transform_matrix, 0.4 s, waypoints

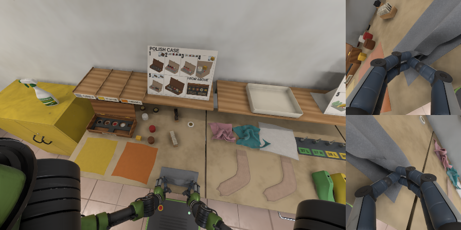R 297 -95 834, 88 0 -47, 39 -58 72, 0, tips 0 -15 143, 12 -5 143, -12 -4 144. L 297 104 833, 88 0 -47, -39 -57 -73, 0, tips 0 16 143, 12 6 143, -12 6 143. Base. Camera 103 11 1811, 59 9 -80, 14 -99 0
right matrix: 0.269 0.385 0.883 0.297 0.818 -0.576 0.002 -0.095 0.509 0.721 -0.470 0.834; gripper: 0.000; thumb: 0.000 -0.015 0.143; index: 0.012 -0.005 0.143; middle: -0.012 -0.004 0.144
left matrix: 0.270 -0.385 0.882 0.297 -0.822 -0.570 0.003 0.104 0.502 -0.726 -0.470 0.833; gripper: 0.000; thumb: 0.000 0.016 0.143; index: 0.012 0.006 0.143; middle: -0.012 0.006 0.143
base: 0.000 0.000 0.000

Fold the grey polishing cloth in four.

right matrix: 0.287 0.397 0.872 0.303 0.815 -0.579 -0.004 -0.095 0.503 0.712 -0.490 0.839; thumb: 0.000 0.004 0.133; index: 0.012 -0.018 0.135; middle: -0.012 -0.018 0.135
left matrix: 0.282 -0.405 0.870 0.303 -0.820 -0.572 0.000 0.104 0.498 -0.713 -0.493 0.839; thumb: 0.000 -0.003 0.134; index: 0.012 0.018 0.135; middle: -0.012 0.019 0.135
